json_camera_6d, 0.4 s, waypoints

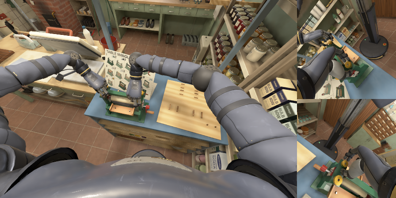R -55 9 613, 0 52 85, -12 85 -52, 35, tips 15 21 124, 24 72 126, 7 71 125, -10 40 66, -21 39 60. L -282 -33 636, 0 52 85, -85 -45 28, 35, tips 15 -22 124, 24 -72 125, 6 -72 125, -10 -40 66, -21 -39 59. Base. Camera 747, 0 -52 -85
{"right": {"position": [-0.055, 0.009, 0.613], "rotation": [0.992, 0.107, -0.064, -0.125, 0.847, -0.516], "gripper": 0.035, "thumb": [0.015, 0.021, 0.124], "index": [0.024, 0.072, 0.126], "middle": [0.007, 0.071, 0.125], "ring": [-0.010, 0.040, 0.066], "little": [-0.021, 0.039, 0.060]}, "left": {"position": [-0.282, -0.033, 0.636], "rotation": [-0.528, 0.726, -0.442, -0.849, -0.450, 0.276], "gripper": 0.035, "thumb": [0.015, -0.022, 0.124], "index": [0.024, -0.072, 0.125], "middle": [0.006, -0.072, 0.125], "ring": [-0.010, -0.040, 0.066], "little": [-0.021, -0.039, 0.059]}, "base": [0.000, 0.000, 0.000]}

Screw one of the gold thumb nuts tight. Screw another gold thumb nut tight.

{"right": {"position": [-0.056, 0.009, 0.612], "rotation": [0.992, 0.107, -0.067, -0.127, 0.848, -0.515], "gripper": 0.025, "thumb": [0.015, 0.026, 0.124], "index": [0.024, 0.066, 0.126], "middle": [0.007, 0.066, 0.125], "ring": [-0.010, 0.040, 0.066], "little": [-0.021, 0.039, 0.060]}, "left": {"position": [-0.283, -0.032, 0.636], "rotation": [-0.529, 0.726, -0.439, -0.849, -0.451, 0.278], "gripper": 0.026, "thumb": [0.015, -0.027, 0.124], "index": [0.024, -0.067, 0.125], "middle": [0.006, -0.067, 0.125], "ring": [-0.010, -0.040, 0.065], "little": [-0.021, -0.039, 0.059]}, "base": [0.000, 0.000, 0.000]}
